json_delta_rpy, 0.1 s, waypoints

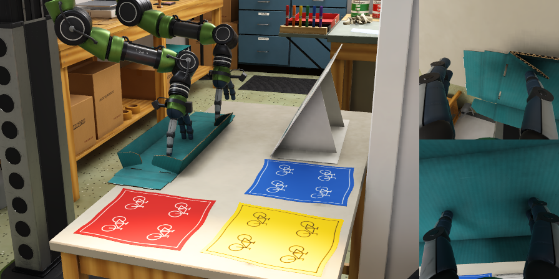R 476 -95 16, 0 1 -100, 0 100 1, 126, tips 0 -75 145, 12 74 147, -12 74 146. L 530 189 57, 0 23 -97, 0 -97 -23, 126, tips 0 75 146, 12 -74 147, -12 -74 147. Base. Camera 1119 -1645 621, -31 89 -34, 95 33 -1

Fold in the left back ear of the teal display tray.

{"right": {"position": {"x": -0.5, "y": -0.6, "z": -5.0}, "rotation": {"roll": 0.2, "pitch": 0.1, "yaw": 0.1}, "grip": 0.94, "thumb": {"thumb_x": 0.0, "thumb_y": 4.7, "thumb_z": 1.9}, "index": {"index_x": 0.0, "index_y": -2.6, "index_z": 0.8}, "middle": {"middle_x": 0.0, "middle_y": -3.9, "middle_z": 1.0}}, "left": {"position": {"x": -3.7, "y": 4.6, "z": 2.0}, "rotation": {"roll": -0.1, "pitch": -0.1, "yaw": 0.0}, "thumb": {"thumb_x": 0.0, "thumb_y": -0.7, "thumb_z": -0.5}, "middle": {"middle_x": 0.0, "middle_y": 0.8, "middle_z": -0.4}}, "base": {"forward": -0.1, "left": 0.0, "turn_left": 0.0}}
